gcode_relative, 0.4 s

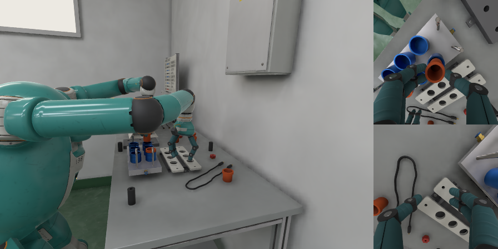R 539 -87 89, -3 2 -100, -71 71 3, 53, tips 0 -36 146, 12 34 147, -12 35 147. L 422 123 137, -3 -2 -100, 71 70 -4, 32, tips 0 24 145, 12 -25 147, -12 -24 146. Base. Camera 313 -817 390, 31 93 -22, 95 -31 2

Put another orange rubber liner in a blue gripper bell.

T1 G91 G1 X0.0 Y0.0 Z0.0 A0.0 B0.0 C0.0 S53.7
T2 G91 G1 X-1.4 Y0.1 Z-29.1 A0.0 B0.0 C0.0 S16.8
T2 M100 (thumb) 0.0 -1.1 -0.1
